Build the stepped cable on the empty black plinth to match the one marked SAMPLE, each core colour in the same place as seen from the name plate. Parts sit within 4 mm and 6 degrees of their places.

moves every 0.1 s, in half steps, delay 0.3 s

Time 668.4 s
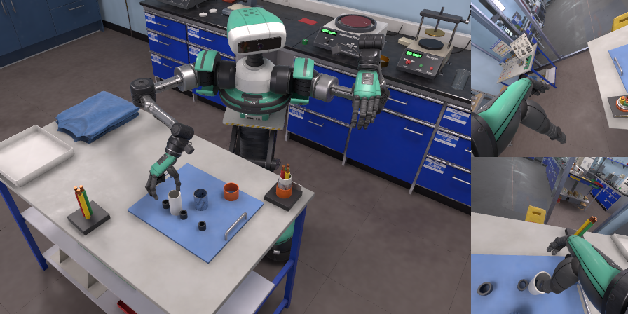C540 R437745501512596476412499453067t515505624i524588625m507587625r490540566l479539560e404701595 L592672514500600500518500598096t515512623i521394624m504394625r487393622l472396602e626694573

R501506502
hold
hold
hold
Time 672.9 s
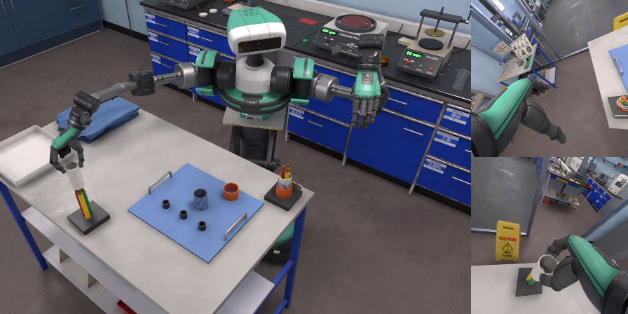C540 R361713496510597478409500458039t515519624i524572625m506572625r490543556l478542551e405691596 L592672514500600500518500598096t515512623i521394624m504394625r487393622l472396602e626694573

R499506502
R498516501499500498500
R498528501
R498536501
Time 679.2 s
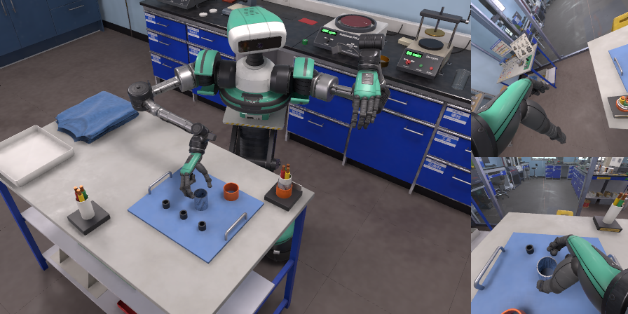C540 R464756513537582457425499434066t515506624i524588626m507587625r490540566l479539560e399711604 L592672514500600500518500598096t515512623i521394624m504394625r487393622l472396602e627694573

Rt500504500i500495500m500495500
R499502502t500504500i500495500m500495500
Rt500504500i500495500m500495500
Rt500504500i500495500m500495500
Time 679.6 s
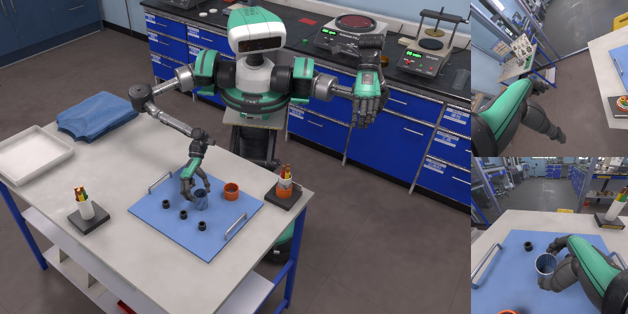C540 R463761512537582457425499434055t515512624i524583626m507582626r490540566l479539560e399713604 L592672514500600500518500598096t515512623i521394624m504394625r487393622l472396602e627694573

R500500500t500499500i500495500m500499500
Rt500504500i500498500m500497499
Rt500513498i499496499m499494498r500500498l500500498
Rt501521497i499492499m499491498r500500497l501500497
R500496500t501521496i499491498m500490497r500500497
R498484499t501521496i499489498m500489497r500500497l501501497
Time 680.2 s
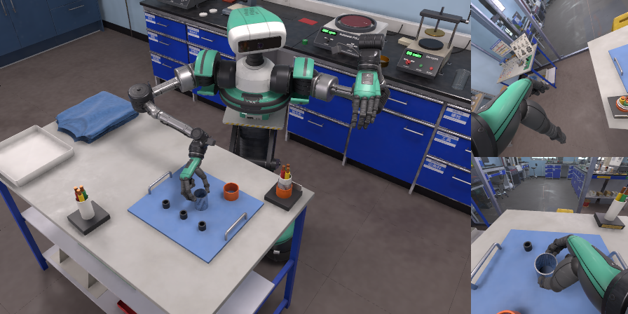C540 R463761512537582456425499434049t515513624i524577626m507577626r490540566l479539560e399713604 L592672514500600500518500598096t515512623i521394624m504394625r487393622l472396602e627694573

R496466499r500500497
R482446497r500500497l500500498
R462434496r500500497l500500498
R434438492500502500500
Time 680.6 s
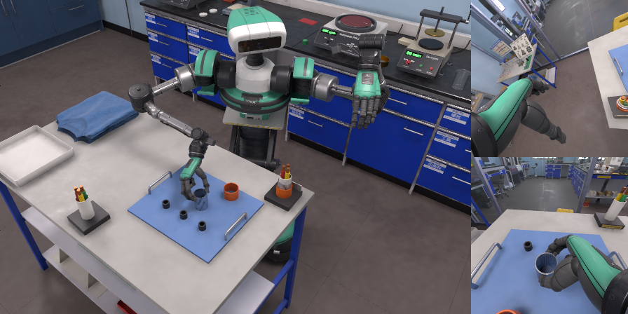C540 R463760512537582457425500434046t515516624i524577625m506577625r490540562l479539556e399712604 L592672514500600500518500598096t515512623i521394624m504394625r487393622l472396602e627694573

R412450488r500501497l500501498
R398458484500502500500
R393460481502504501500
R393460481r500501499l500501499
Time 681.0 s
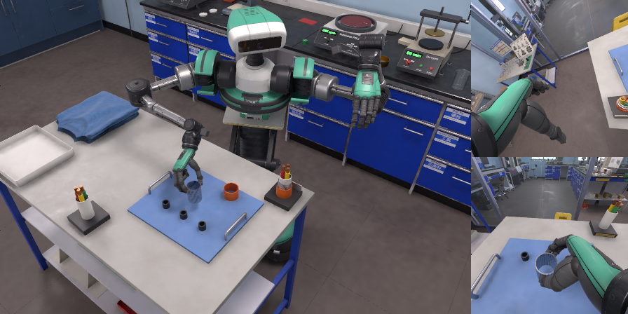C540 R456749511537582456424499435046t515516624i524577625m506577625r490540559l479540554e396708609 L592672514500600500518500598096t515512623i521394624m504394625r487393622l472396602e627694573

R397460482500504500500
R397460482499504502500
R395460483501504502500t502521496r499501499
R397456484501504502500
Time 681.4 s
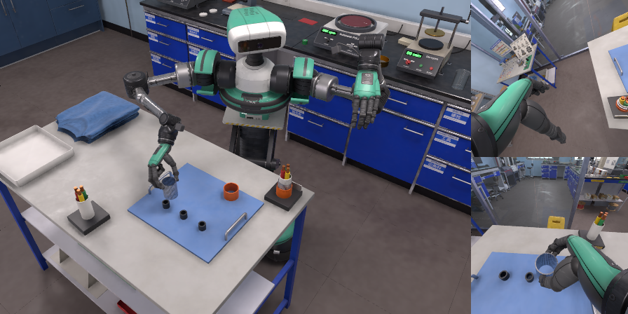C540 R431739507536583457423500436046t515516624i524577625m506577625r490541557l478541552e392704620 L592672514500600500518500598096t515512623i521394624m504394625r487393622l472396602e627694573

R398456484499506502500
R398458484500506500500e499484502
R398460486502504501500
R398458486501504502500
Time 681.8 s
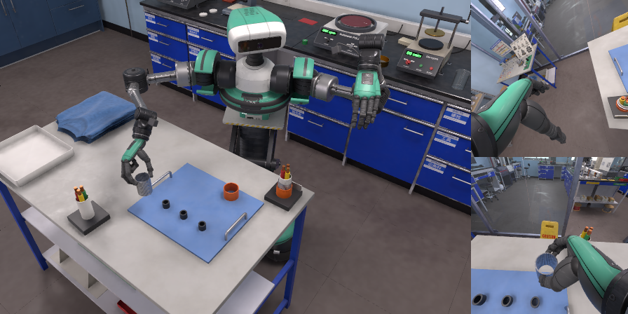C540 R412732504534583457421500438046t515516624i524577625m506577625r490542556l478542551e391703622 L592672514500600500518500598096t515512623i521394624m504394625r487393622l472396602e627694573

R398460486
R398464486499504502500
R398472486499504502500
R408484487
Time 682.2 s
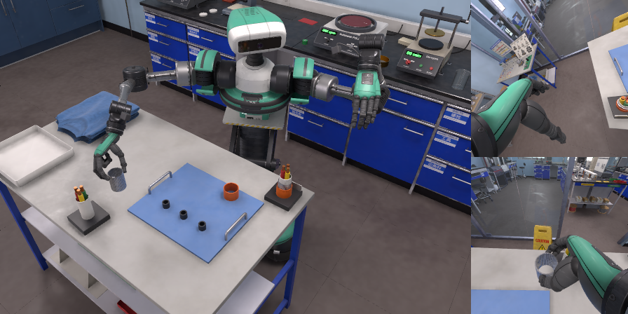C540 R391724501532584456420500440046t515516624i524577625m506577625r490542556l478542551e391700622 L592672514500600500518500598096t515512623i521394624m504394625r487393622l472396602e627694573

R423492487500504500500
R445500489
R463504492499502502500
R480506497
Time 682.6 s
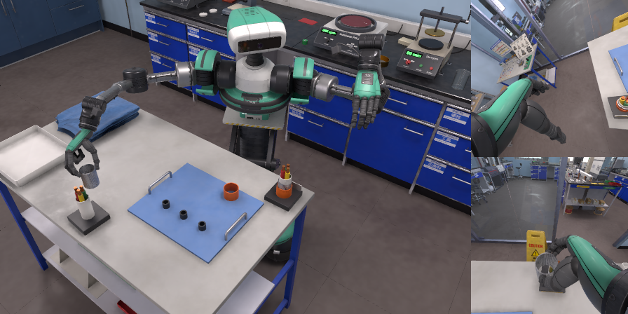C540 R370719499531584456419500442046t515516624i524577625m506577625r490542556l478542551e393699616 L592672514500600500518500598096t515512623i521394624m504394625r487393622l472396602e627694573

R490506499
hold
hold
hold
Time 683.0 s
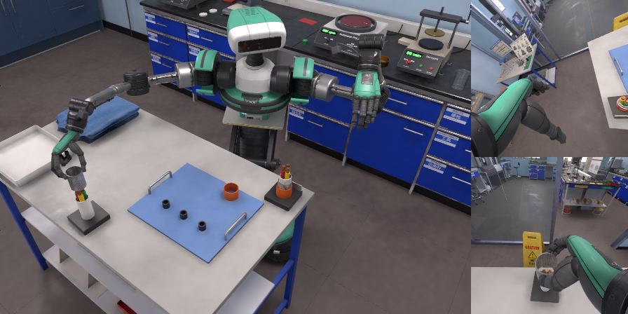C540 R361720497530585456418500443046t515516624i524577625m506577625r490542556l478542551e395699611 L592672514500600500518500598096t515512623i521394624m504394625r487393622l472396602e627694573

R500518500
R496540499502500501500
R496556501
R498556499
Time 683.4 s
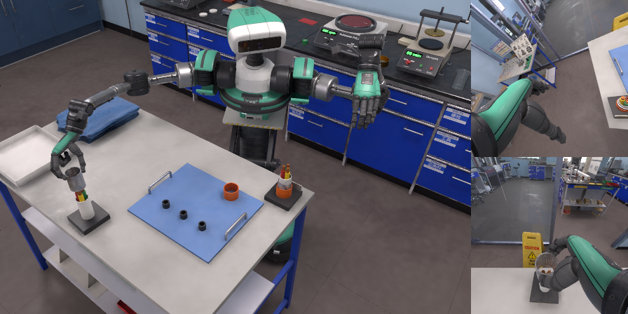C540 R361720497530584456418499443046t515516624i524577625m506577625r490542556l478542551e395699611 L592672514500600500518500598096t515512623i521394624m504394625r487393622l472396602e627694573

R499546502
R501530502t503521496r500501500
R501520502
R501524502
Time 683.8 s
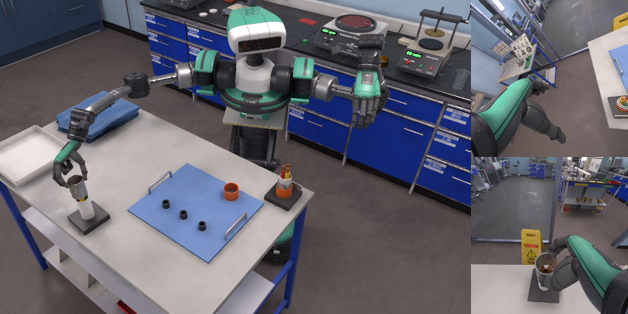C540 R360731496530585457418500443046t515516624i524577625m506577625r490542556l478542551e395702611 L592672514500600500518500598096t515512623i521394624m504394625r487393622l472396602e627694573

R500544500
R499560498
R499564498
R498564499
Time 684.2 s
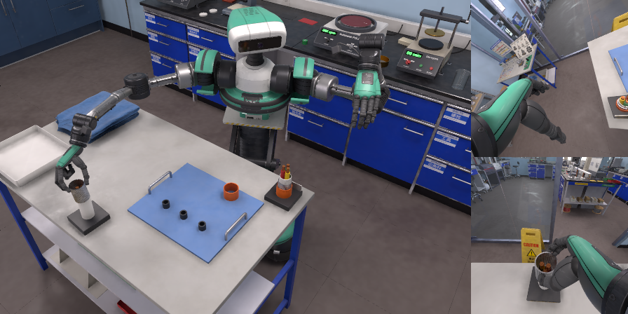C540 R360736497530585456418500443046t518516624i524577625m506576625r490543556l478542551e394704612 L592672514500600500518500598096t515512623i521394624m504394625r487393622l472396602e627694573

R499560502t500521496m500490498
R499552504500500500500
R499536502e501504498
R500520500
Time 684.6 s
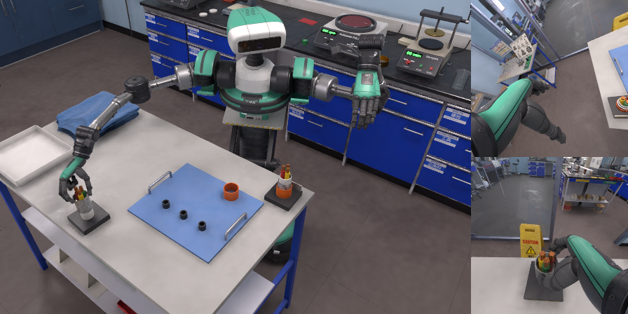C540 R360751496530585457418500443046t517516624i524577625m506576625r490543556l478542551e395709612 L592672514500600500518500598096t515512623i521394624m504394625r487393622l472396602e627694573

hold
hold
hold
R500504500
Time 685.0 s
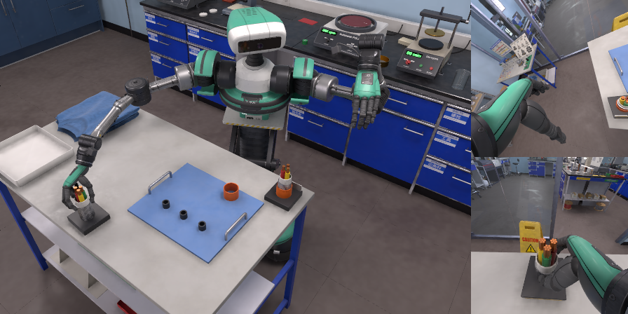C540 R360757496530585456418500443046t516516624i524577625m506577625r490543556l478542551e395710611 L592672514500600500518500598096t515512623i521394624m504394625r487393622l472396602e627694573

R500506500t500516497i499492499m500492498
Rt500505500i499497500m500497500
Rt500499500i500501500m500501500
R501504502i500502500m500502500
R501496502t500499500i500502500m500502500
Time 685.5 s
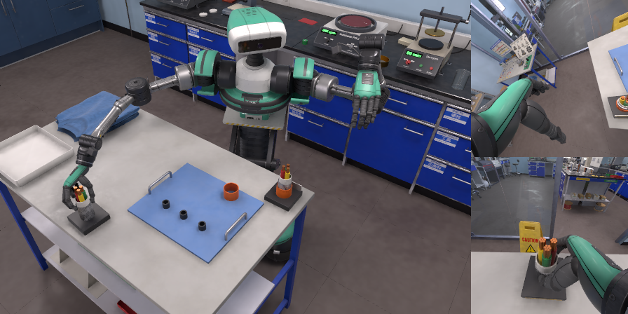C540 R360757496530585456418499443046t515515624i524577625m506576625r490543556l478542551e395710611 L592672514500600500518500598096t515512623i521394624m504394625r487393622l472396602e627694573

R500476500t500498500i500502500m500502500
R500452500t500495500i500505500m500506500r500499501l500499501
R502424501t500490500i500510500m500511500r500500503l500499504
R501404502t500488500i500513500m500513500r500499504l500499503
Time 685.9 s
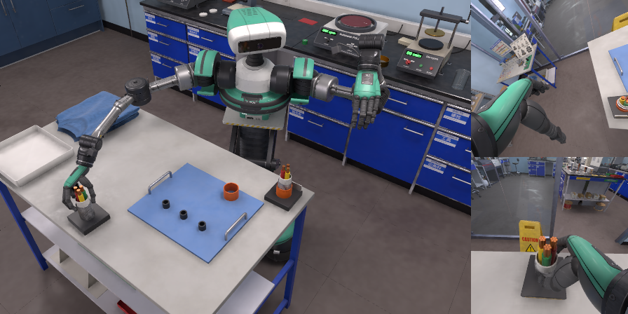C540 R360757497530585457418500443051t516514624i524579625m506579625r490543556l478542551e395709612 L592672514500600500518500598096t515512623i521394624m504394625r487393622l472396602e627694573

R509396505501496498500l501498503
R519400505501494498500r500497504l501498503
R541420509499492498500r500498504l501499503
R563444513499490498500
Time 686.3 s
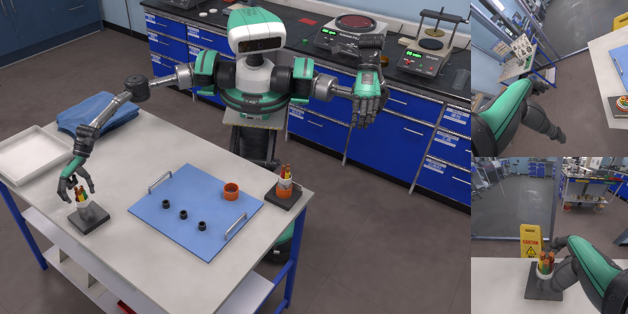C540 R360741497530585457418500443074t515502624i524592625m506591626r490542560l478540555e394704613 L592672514500600500518500598096t515512623i521394624m504394625r487393622l472396602e627694573

R582476520499488498500r500500502l500500502
R596498522499486498500r500500502
R605518525499484496500
R608526523497484495500
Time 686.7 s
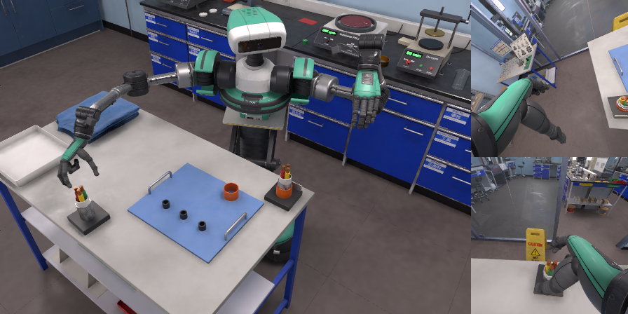C540 R370726499534584458422500438079t516500624i524594625m506594625r490540564l479539558e392701618 L592672514500600500518500598096t515512623i521394624m504394625r487393622l472396602e627694573

R608530523497482495500
R606528523497482495500
R607528525499482496500
R607528527499480496500
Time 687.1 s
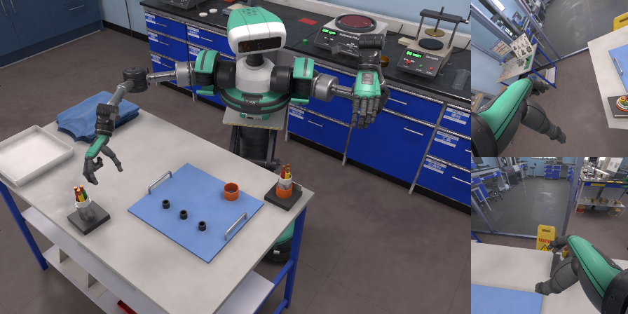C540 R389729503539583460427501431079t516500624i524594625m506594625r490540565l479538559e390702624 L592672514500600500518500598096t515512623i521394624m504394625r487393622l472396602e627694573

R607526527497480495500
R605526527497480495500e498498508
R606526523497480495500
R604524520497480495500
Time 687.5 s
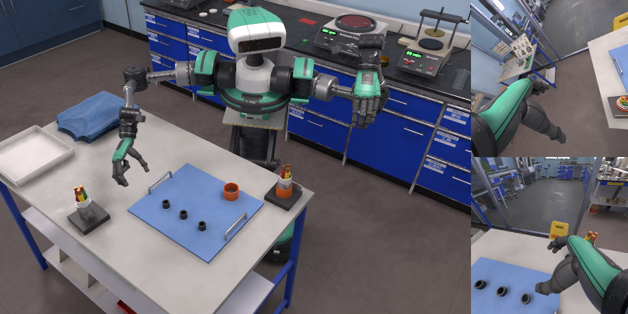C540 R414735509547581464438501421079t516500624i524594625m506594625r490540566l479538559e389704629 L592672514500600500518500598096t515512623i521394624m504394625r487393622l472396602e627694573

R604526520497482495500
R602528522497482495500
R603530524499482496500
R605528525499482496500
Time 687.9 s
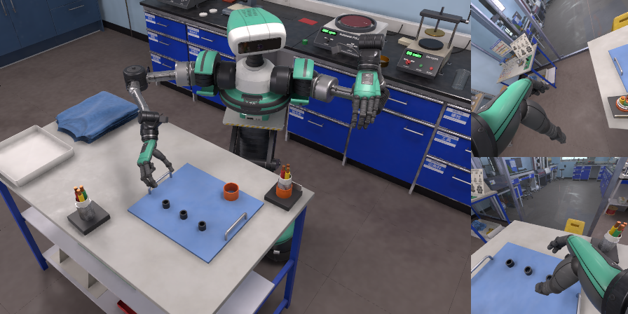C540 R436740514553579469449501414079t516500624i524594625m506594625r490540566l479538559e390705628 L592672514500600500518500598096t515512623i521394624m504394625r487393622l472396602e626694573

R606526523497484495500
R606526523497484495500
R606524523497486497500
R603526524499486498500e520518451
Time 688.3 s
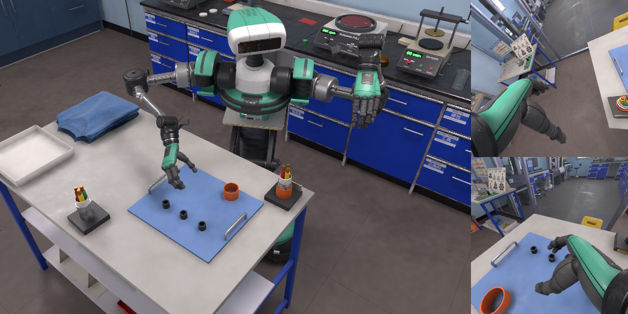C540 R458746518559577475461501408079t516500624i524594625m506594625r490540566l479538559e391708623 L592672514500600500518500598096t515512623i521394624m504394625r487393622l472396602e626694573

R593528524499488498500e521518454
R578532519499490498500
R556534515
R535528508
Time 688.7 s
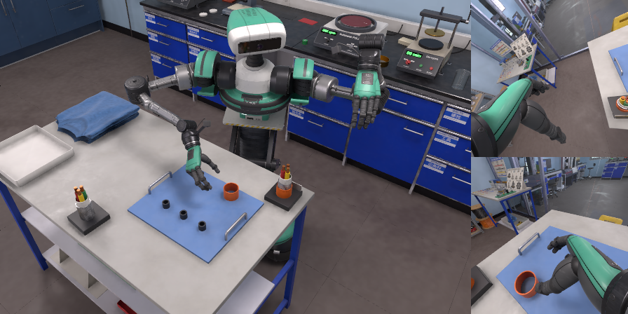C540 R478751523563575480469500405079t516500624i524594625m506594625r490540566l479538559e393711615 L592672514500600500518500598096t515512623i521394624m504394625r487393622l472396602e626694573

R518520503500498500500
R506514502
hold
hold
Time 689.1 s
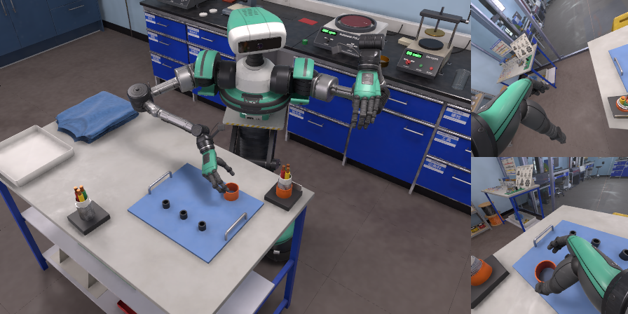C540 R491758526564574482473500404079t516500624i524594625m506594625r490540566l479538559e397716608 L592672514500600500518500598096t515512623i521394624m504394625r487393622l472396602e626694573

hold
hold
R502514499t499503500i499497500m500497500
R505530497t499506500i499495500m500495500
R504538499i500495500m500495500
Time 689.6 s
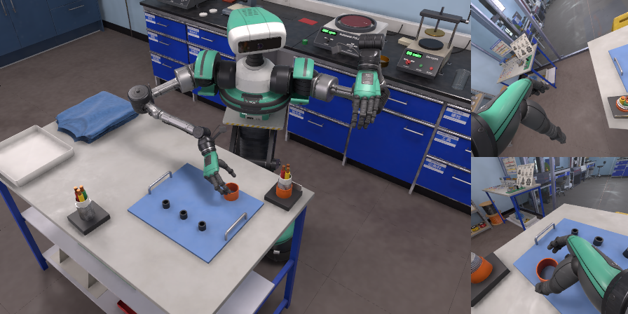C540 R491759526564574483474500403079t516500624i524594625m506594625r490540566l479538559e398717608 L592672514500600500518500598096t515512623i521394624m504394625r487393622l472396602e626694573

R501532498t500505500i500495500m500495500
R498520499t500505500i500495500m500495500
R499510502t500505500i500495500m500495500
Rt500505500i500495500m500495500
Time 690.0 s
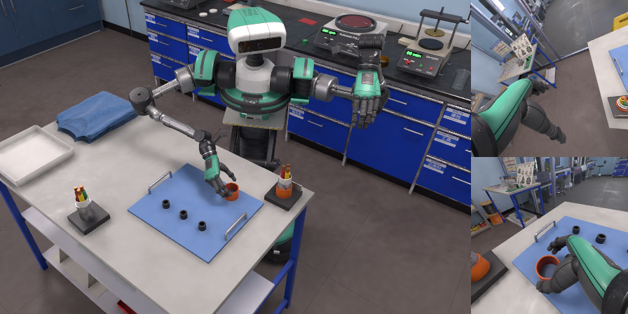C540 R492765525565574483474500403069t515505624i524589625m506589625r490540566l479538559e399720608 L592672514500600500518500598096t515512623i521394624m504394625r487393622l472396602e626694573

Rt500504500i500495500m500495500
R500500500t500499500i500495500m500495500
Rt500501500i500499500m500499500
Rt501509500i500498500m500498499r500501499l500501500
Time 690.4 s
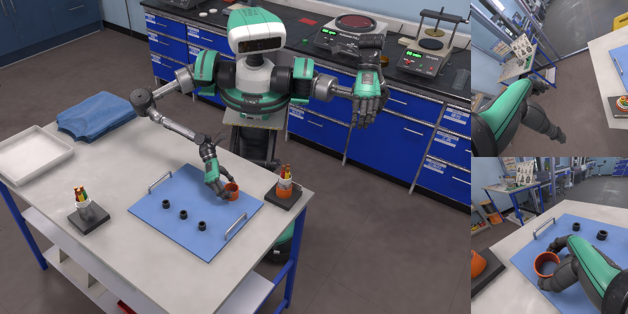C540 R492767525564574483474500403058t515510624i524583625m506583626r490540566l479538559e399721608 L592672514500600500518500598096t515512623i521394624m504394625r487393622l472396602e626694573

Rt501517499i500495500m500495499r500500497l501501498
Rt501519498i499493499m500492498r500500497
Ri499492499r500500497l501501497
Rt500518498i499490499m500490498r500500497
Rr500500497l500500498
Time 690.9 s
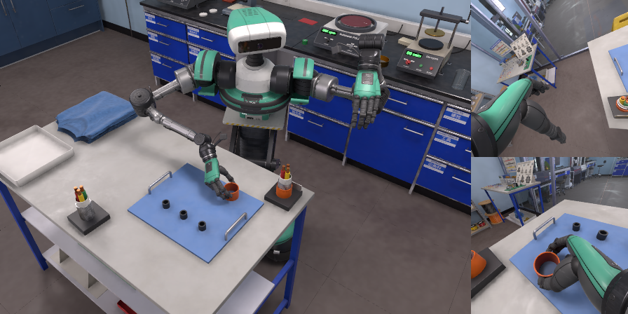C540 R492767525564574483474500403054t515512624i524581625m506582625r490540563l479539557e399721608 L592672514500600500518500598096t515512623i521394624m504394625r487393622l472396602e626694573

R500496500r500500497l500500498
R498482499l500500498
R494462498i499491499r500501497l500501498
R476446496498502499500
R453440491500506500500
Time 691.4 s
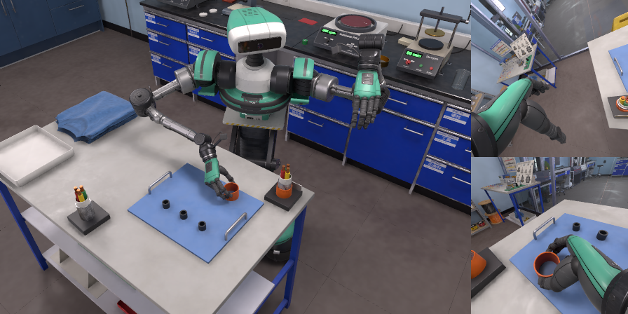C540 R492766525565574483474500403054t515512625i524580625m506581625r490540559l479540554e399720608 L592672514500600500518500598096t515512623i521394624m504394625r487393622l472396602e626694573

R425448486502510501500t502518497r500501499l500501498
R406460480502512501500
R397468476499514502500
R395468475499516502500r499501499e481470547
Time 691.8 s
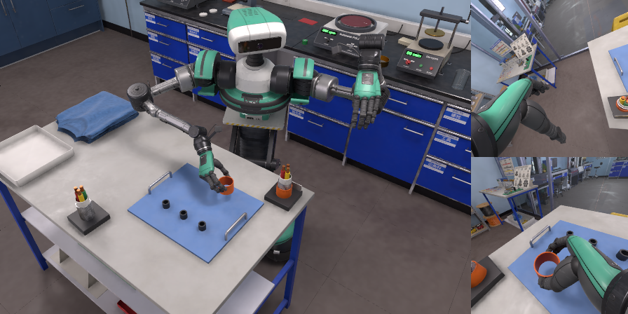C540 R483755524564574480470500405054t515512625i524580625m506581625r490541557l478541552e395714613 L592672514500600500518500598096t515512623i521394624m504394625r487393622l472396602e626694573

R394468477501516502500e486472544
R396468480501518502500e489478540
R396468480501518502500
R393470481501520502500
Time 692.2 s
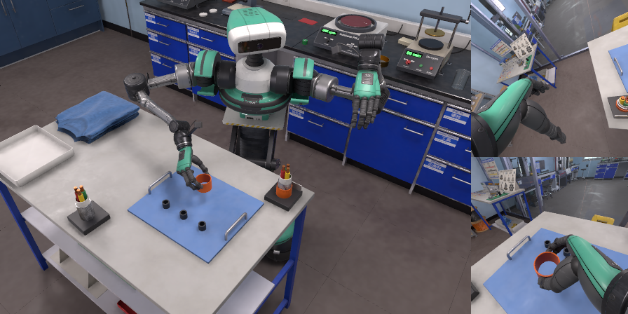C540 R461748519560575474460500408054t515512624i524580625m506581625r490542556l478542551e391708623 L592672514500600500518500598096t515512623i521394624m504394625r487393622l472396602e626694573

R392468478501520502500
R392466477501520502500
R393468475501520502500
R395468475501522502500
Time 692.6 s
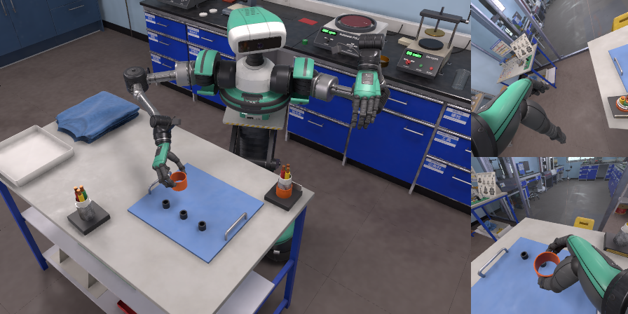C540 R441743515556576467449500414054t515512624i524580625m506581625r490542556l478542551e390706628 L592672514500600500518500598096t515512623i521394624m504394625r487393622l472396602e627694573

R394468477501522502500
R392466477501520502500
R390466476501520502500
R393466475499520502500
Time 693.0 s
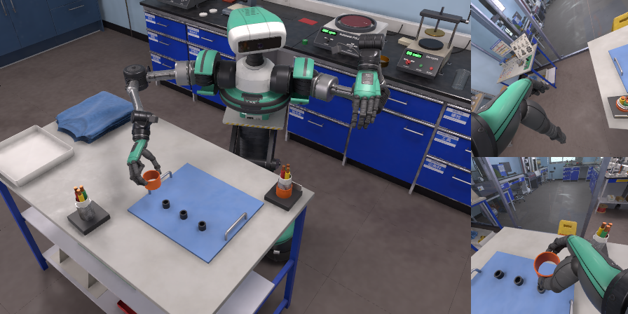C540 R419736510549577460437500422054t515512624i524580625m506581625r490542556l478542551e389704631 L592672514500600500518500598096t515512623i521394624m504394625r487393622l472396602e627694573

R393468473499518502500
R393468473501518502500e506488471
R393472475501516502500
R392476477499516502500
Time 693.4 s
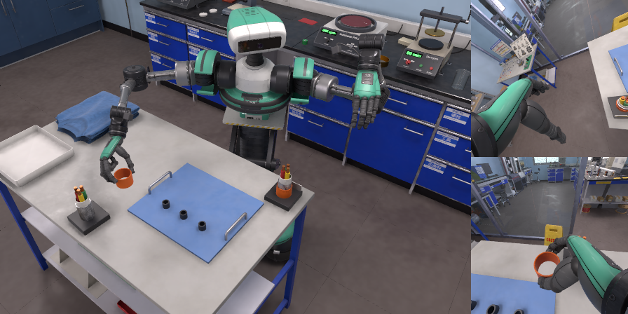C540 R393729504542578454426500433054t515512624i524580625m506581625r490542556l478542551e390703627 L592672514500600500518500598096t515512623i521394624m504394625r487393622l472396602e627694573

R402488479499512502500
R416496481499510502500
R440504485
R461508491499504502500
